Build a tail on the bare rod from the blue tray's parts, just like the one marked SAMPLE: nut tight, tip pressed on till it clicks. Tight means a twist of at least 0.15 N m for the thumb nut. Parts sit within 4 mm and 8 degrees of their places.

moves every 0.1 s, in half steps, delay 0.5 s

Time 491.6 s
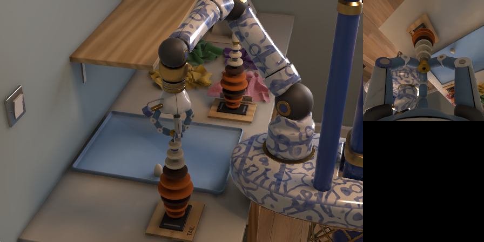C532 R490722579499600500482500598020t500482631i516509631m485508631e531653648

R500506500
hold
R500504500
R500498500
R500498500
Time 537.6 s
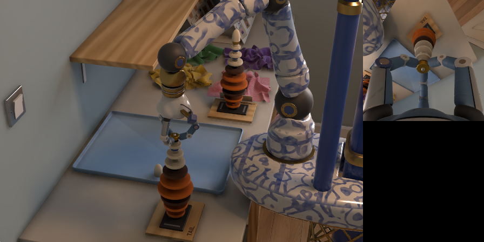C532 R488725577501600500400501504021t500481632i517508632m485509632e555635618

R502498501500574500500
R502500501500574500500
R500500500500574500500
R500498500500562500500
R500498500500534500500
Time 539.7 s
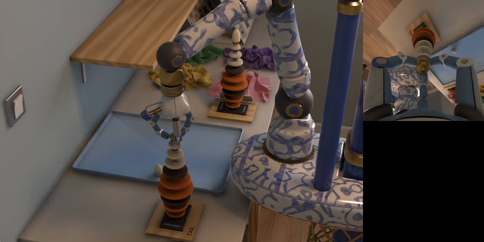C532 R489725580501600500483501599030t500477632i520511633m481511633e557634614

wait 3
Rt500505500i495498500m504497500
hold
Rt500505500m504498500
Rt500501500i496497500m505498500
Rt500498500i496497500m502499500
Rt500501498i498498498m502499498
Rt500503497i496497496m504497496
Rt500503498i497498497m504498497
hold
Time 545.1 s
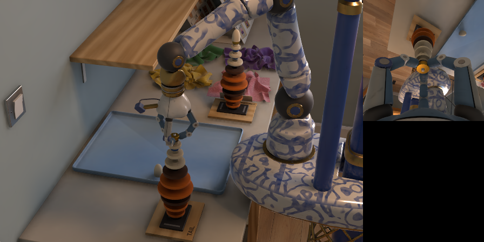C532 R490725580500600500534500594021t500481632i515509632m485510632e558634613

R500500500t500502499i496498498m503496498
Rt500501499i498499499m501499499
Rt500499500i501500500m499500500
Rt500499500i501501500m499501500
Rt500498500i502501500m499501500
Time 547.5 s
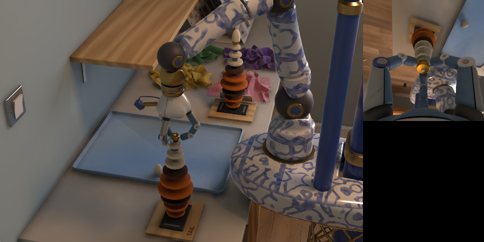C532 R491725580500600500548500588031t500477633i520512633m480512632e558634613

R500500500500436500500
R500500500500436500500
R500500500498436499500
R502498501498436499500
R500500500498436499500
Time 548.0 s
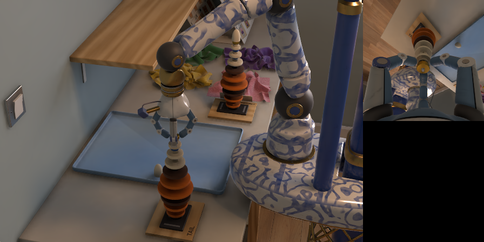C532 R490725580501600499496501600031t500477633i520512633m480512632e557634614

R499500502499438502500
R500500500499438502500
R500498500500436500500
R500500500498436499500
R500500500498436499500
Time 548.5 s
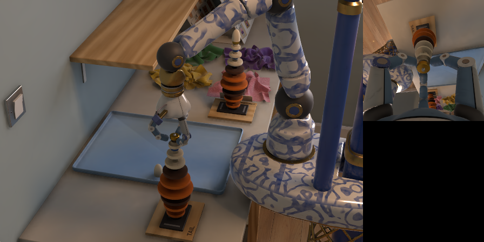C532 R489725579501600499436501577031t500477633i520512633m480512632e557634614

R503500500500436500500
R500498500500436500500
R500500500498438499500
R500500500498438499500
R500500500500436500500
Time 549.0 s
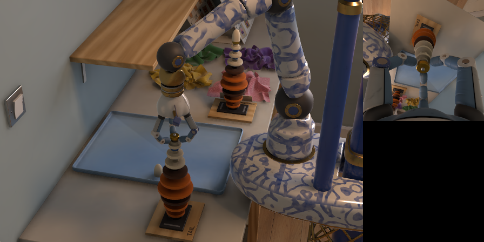C532 R488725578502600499405502530031t500477633i520512633m480512632e557634615

R500500500500436500500
R500500500498436499500
R500500503498436499500
R502498501499436502500
R500498500499438502500
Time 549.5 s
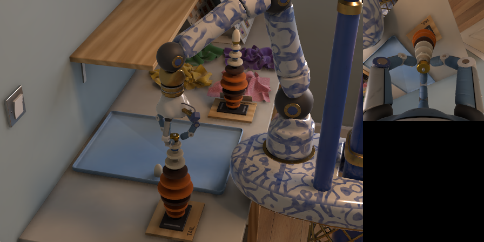C532 R489725577503600499404502473031t500477633i520512633m480512632e556634615

R500500500500448500500
R500500500498472499500
R500500500
R500500500500500500500
R500500500
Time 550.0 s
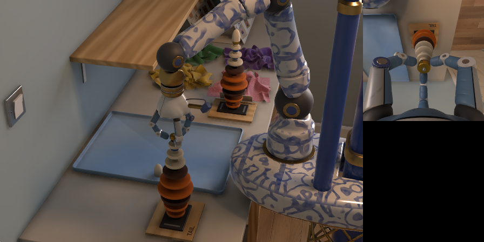C532 R489725576503600500431502428031t500477633i520512633m480512632e556634616

hold
hold
hold
Rt500502500i498499500m502499500
Rt500505500i496497500m504498500
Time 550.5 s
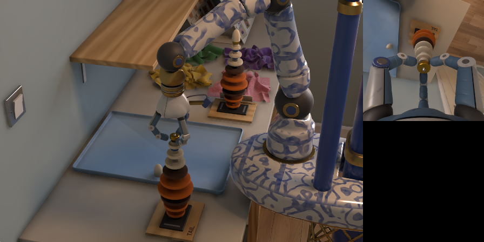C532 R490725576503600500450501413031t500477633i520512633m480512632e556634616

Rt500505500
Rt500504500i496497500m504498500
Rt500504500i500500499m504497500
Rt500499499i498499499m501499499
Rt500501498i496498497m503498497
Rm503498497
hold
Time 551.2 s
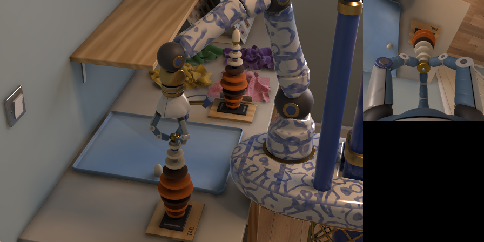C532 R490725576503600500450501414023t500481633i518510633m483510633e556634616

Ri496498498
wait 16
R500498500500516500500
R500498500500546500500
R500500500502572501500
R500500500503582500500
R500498500501582498500t500502499i495498498m503497498
R500498500500582500500t500503498m504497497
R502498501502582501500
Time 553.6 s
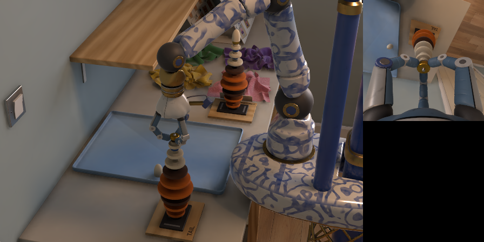C532 R489725576503600500443502418022t500481632i517509632m484510632e556634616

R502500501502582501500i495498497
R500500500502582501500
R500498500502582501500
R500498500500582500500
R500498500500582500500
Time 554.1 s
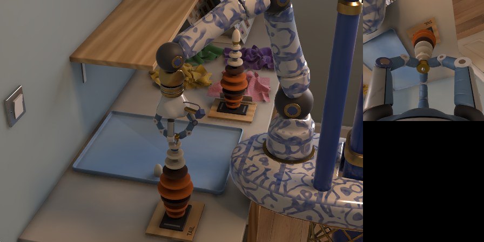C532 R488725577503600499405502470021t500481632i516509632m484509632e556634615

R500498500502582501500
R500498500503582500500
R500498500501582498500
R500500500500582500500
R500498500502582501500
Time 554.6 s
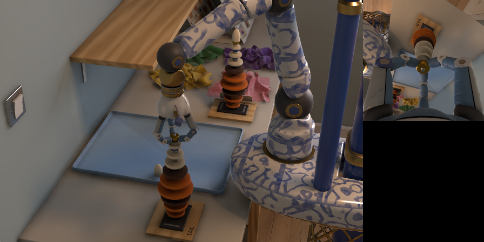C532 R488725578502600499410502543021t500481632i516509632m484510632e557634614

R500498500502582501500
R500498500502582501500m504496498
R500498500502582501500
R500498500501582498500
R500498500501568498500
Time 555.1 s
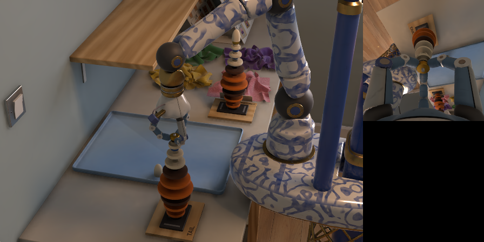C532 R489725579501600499470501595021t500481632i516509632m484509632e557634613

R500500500500536500500
hold
R499498502500502500500t500501499i498498499m502497498
hold
hold
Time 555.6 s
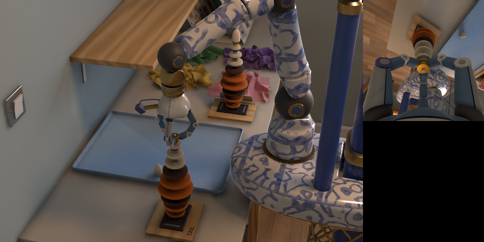C532 R491725580501600500542500591021t500481632i515509632m484509632e558634612

R500500500t500501500i499499500m502499499
Ri499500500m501500500
Rt500499500i501501500m500501500
Rt500498500m499501500
Rt500497500i502501500m498501500
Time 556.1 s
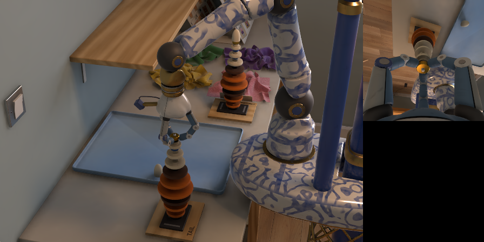C532 R491725580500600500551500586022t500481632i516509632m483509632e558634612

Rt500497500i503501500m497501500
hold
Ri502501500m498501500
hold
Ri501501500
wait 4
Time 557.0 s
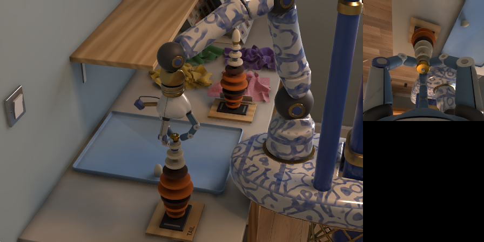C532 R491725580500600500551500586031t500477632i520512632m480511633e558634612

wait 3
R500500500500488500500
R500500500500464500500
R500500500498444499500
R500498500498438499500
R500498500499436502500
R500500500499436502500
R500500500498436499500
R500500500498436499500
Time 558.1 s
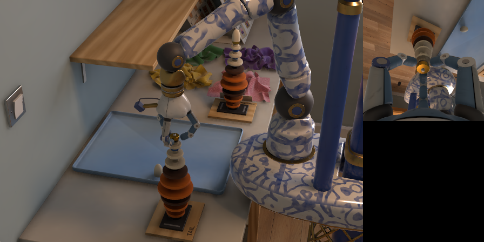C532 R491725580501600500536500593031t500477632i520512632m480511633e558634612

R500500500500436500500
R503500500500438500500
R500500500498438499500
R500500500498436499500
R500500500498436499500
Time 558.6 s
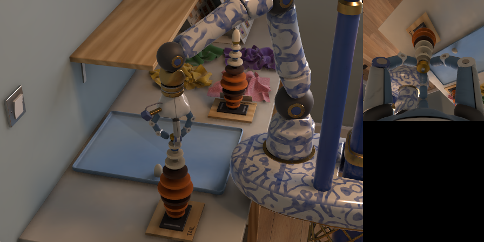C532 R489725579501600499478501598031t500477632i520512632m480511633e558634613

R500500500499436502500
R499498502499436502500
R499498502500436500500
R500500500498436499500
R500500500498438499500
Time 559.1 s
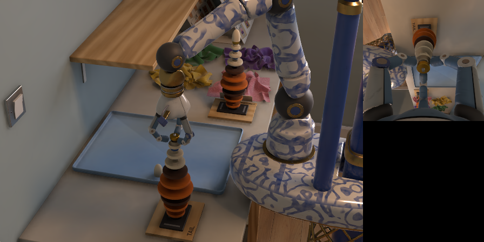C532 R489725579502600499428502570031t500477632i520512632m480511633e557634613

R500500500500438500500
R500500500500436500500
R501500498498436499500
R503498500498436499500
R500500500500436500500
